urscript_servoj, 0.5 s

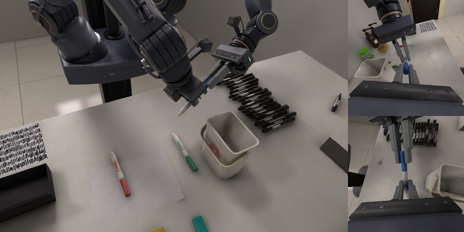R joints -33 51 -21 77 31 63 78, 511 58 134, -13 48 -87, 97 26 0, 13. L joints 16 30 5 104 51 52 33, 495 119 163, 22 -84 -50, -94 -5 -34, 13. Torso joints 430. Camera 885 -222 556, -58 36 -73, 45 89 7
servoj([-0.5708, 0.8868, -0.3700, 1.3369, 0.5349, 1.0935, 1.3697]) # right
rq_move(226) # right
servoj([0.2843, 0.5200, 0.0941, 1.8200, 0.8900, 0.9117, 0.5679]) # left
rq_move(224) # left
set_torso([0.430])

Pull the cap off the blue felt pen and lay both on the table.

servoj([-0.5706, 0.8864, -0.3699, 1.3372, 0.5358, 1.0930, 1.3705]) # right
rq_move(255) # right
servoj([0.3167, 0.4686, 0.0711, 1.8109, 0.8547, 0.9878, 0.5885]) # left
rq_move(254) # left
